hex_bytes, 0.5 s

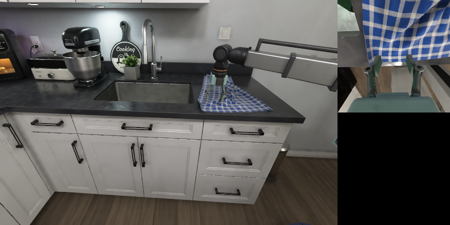R 241 343 745, 0 100 4, 100 0 -6, 63. Base. Camera 1314, 0 50 87, 100 -1 0

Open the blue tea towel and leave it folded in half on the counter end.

95697769D7EA7F87FE7A5800800800
